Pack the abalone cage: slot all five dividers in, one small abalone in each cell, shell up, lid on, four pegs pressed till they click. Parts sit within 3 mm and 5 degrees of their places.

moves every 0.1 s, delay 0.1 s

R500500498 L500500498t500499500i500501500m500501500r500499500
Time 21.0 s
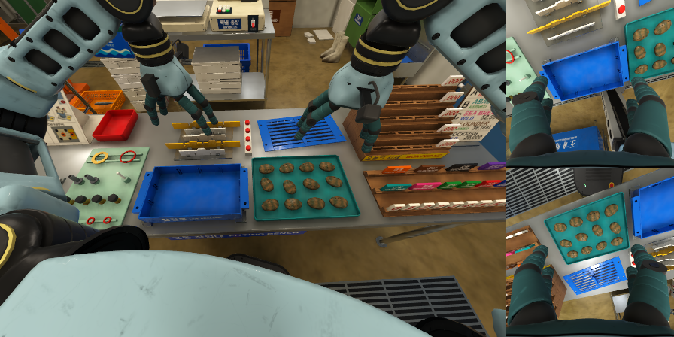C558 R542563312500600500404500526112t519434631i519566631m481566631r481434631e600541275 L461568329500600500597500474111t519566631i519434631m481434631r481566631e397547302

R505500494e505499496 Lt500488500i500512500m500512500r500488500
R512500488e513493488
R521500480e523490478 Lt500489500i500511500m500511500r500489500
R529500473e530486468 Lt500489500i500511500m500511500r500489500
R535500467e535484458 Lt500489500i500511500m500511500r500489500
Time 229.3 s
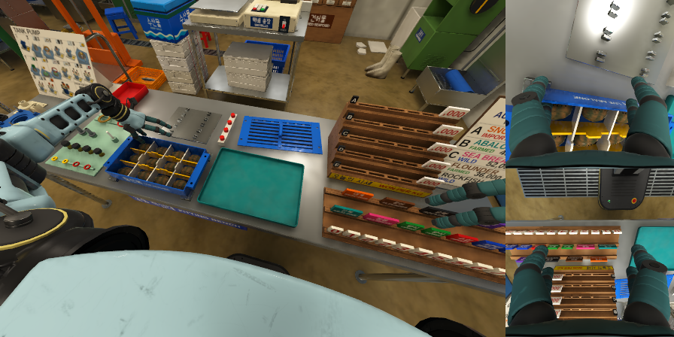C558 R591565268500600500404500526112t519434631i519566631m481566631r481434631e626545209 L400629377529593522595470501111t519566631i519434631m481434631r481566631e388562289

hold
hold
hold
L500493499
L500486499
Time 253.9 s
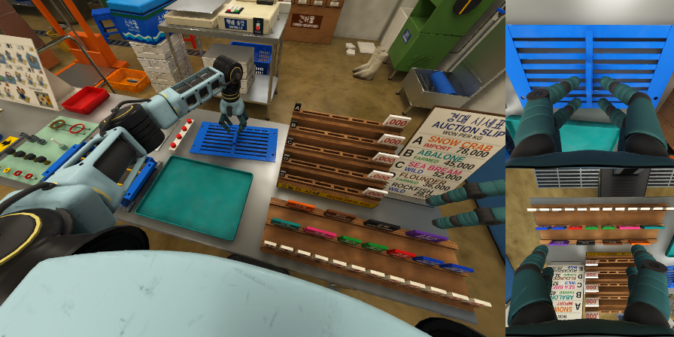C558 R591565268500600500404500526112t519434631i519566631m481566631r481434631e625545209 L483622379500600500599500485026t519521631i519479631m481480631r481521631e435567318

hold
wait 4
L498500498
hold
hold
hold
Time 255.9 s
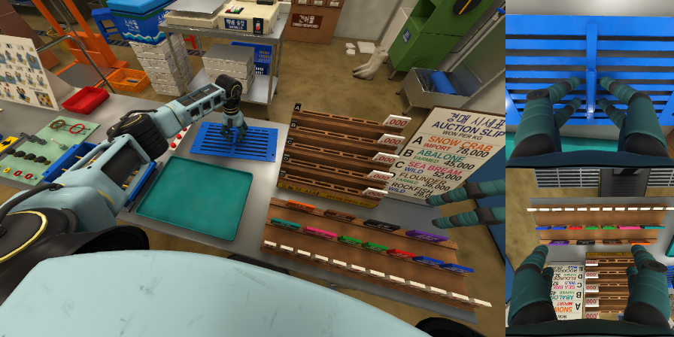C558 R590565268500600500404500526112t519434631i519566631m481566631r481434631e625545209 L482635379500600500599500485026t519521631i519479631m481480631r481521631e436572316

hold
Lt500495500i500504500m500505500r500495500
hold
Lt500495500i500505500m500505500r500495500
Lt500495500i500504500m500505500r500495500
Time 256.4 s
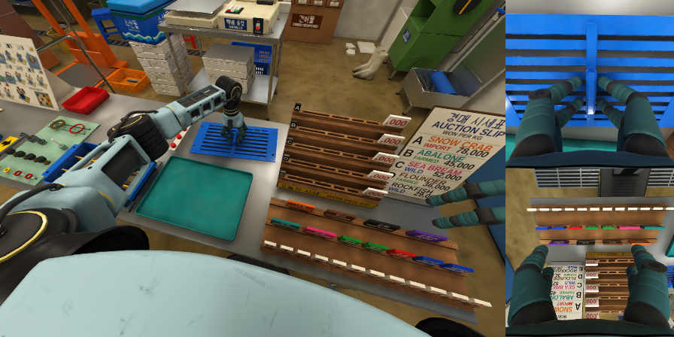C558 R590565268500600500404500526112t519434631i519566631m481566631r481434631e625545209 L482636379500600500599500485019t519517631i519482631m481483631r481517631e436572316

Lt500495500i500504500m500505500r500495500
Lt500495500i500504500m500505500r500495500
Lt500501500i500504500m500500499r500499500
Lt500498499i500501500m500502499r500498499
L499499498t500490496i500513495m500515494r500485494
L499491498t500481491i500524487m500527486r500473485
L499481498t500477488i500532480m500534479r500466479
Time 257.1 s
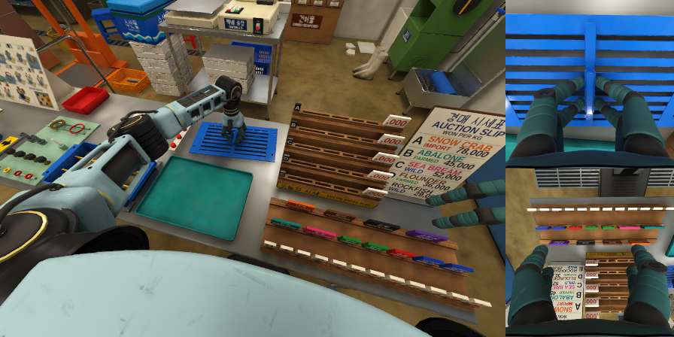C558 R590565268500600500404500526112t519434631i519566631m481566631r481434631e625545209 L482636378500600500599500485009t519512631i519487631m481487631r481513631e436572316

L499466499i500532480
L496456497
L483454492500501500500
L466460486
L449474481500501500500
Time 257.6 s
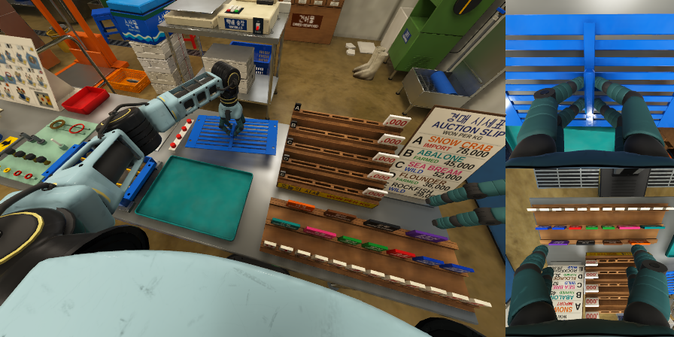C558 R590565268500600500404500526112t519434631i519566631m481566631r481434631e625545208 L480621377500600500599500485007t519511630i519488631m481488631r481512631e428567317

L438487476500502499500
L433496474
L432499473500502499500
L431500474500502500500
L431500473500502500500
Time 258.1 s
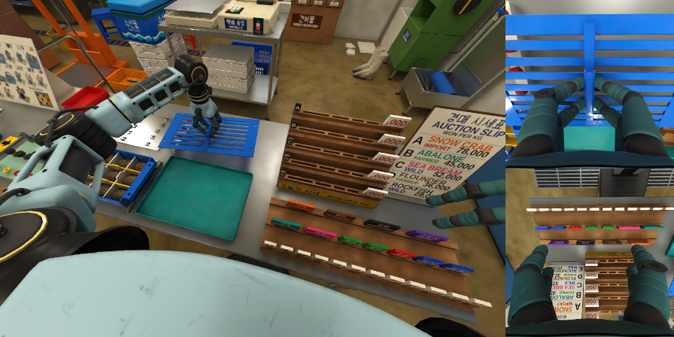C558 R591565268500600500404500526112t519434631i519566631m481566631r481434631e626545209 L455617369501600502598499483007t519511630i519488631m481488631r481512631e404565305

L431501473500502500500
L431501473
L431500473500502499500
L431500474
L431500474500502499500
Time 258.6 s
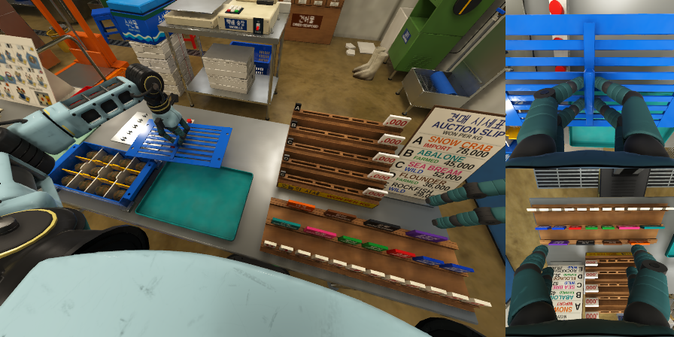C558 R591565268500600500404500526112t519434631i519566631m481566631r481434631e626545209 L427617359502600503598498480007t519511630i519488631m481488631r481512631e386558288

L432500474500502500500
L432500473500502500500
L432500473500502500500
L432500473500502500500
L432499474501502500500
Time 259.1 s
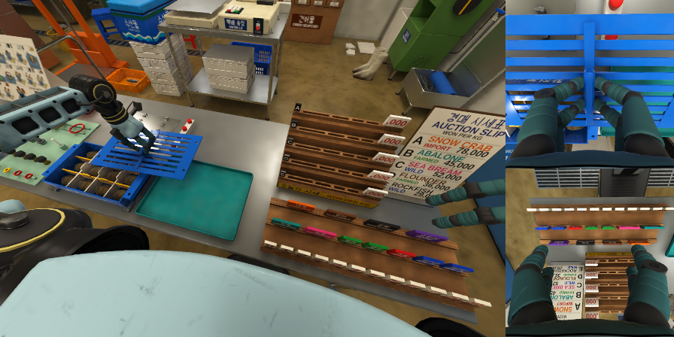C558 R591565268500600500404500526112t519434631i519566631m481566631r481434631e626545209 L402618350503600503597498477007t519511630i519488631m481488631r481512631e379549275

L432499474501502500500
L433499474
L438500476500502500500e498495487
L446500479
L459501483501501500500t500480489i500532479
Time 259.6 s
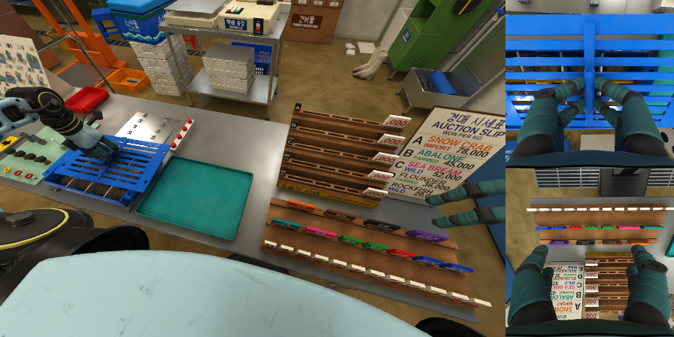C558 R591565268500600500404500526112t519434631i519566631m481566631r481434631e626545209 L371618339504600504597497474007t519511630i519488631m481488631r481512631e377541263

L471502487
L483502492
hold
hold
hold
